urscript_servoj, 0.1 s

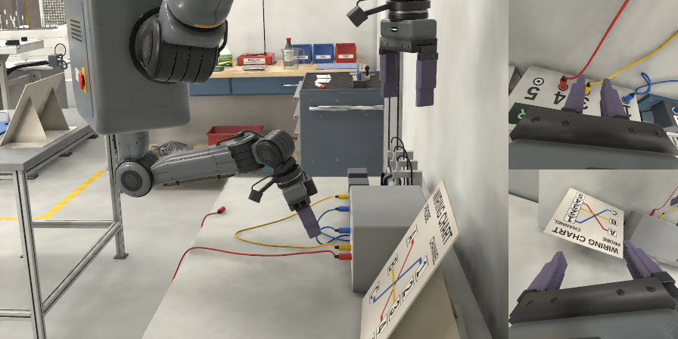R joints -10 135 20 120 -68 40 140, 389 -367 453, 0 0 -100, 0 100 0, 94. L joints 0 9 -35 114 -19 -86 35, 400 16 90, 36 -15 -92, 38 93 0, 28. Torso joints 559. Base. Camera -266 -1352 643, 35 90 -26, 93 -37 -3
servoj([-0.1708, 2.3601, 0.3457, 2.0900, -1.1921, 0.7014, 2.4430]) # right
rq_move(0) # right
servoj([-0.0060, 0.1568, -0.6193, 1.9856, -0.3355, -1.4943, 0.6063]) # left
rq_move(180) # left
set_torso([0.559])
set_base([0.000, 0.000, 0.0000])

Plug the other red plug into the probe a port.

servoj([-0.1713, 2.3609, 0.3461, 2.0903, -1.1922, 0.7009, 2.4436]) # right
servoj([-0.0903, 0.1687, -0.5116, 2.0516, -0.3468, -1.4984, 0.5577]) # left
set_base([0.000, 0.000, 0.0003])
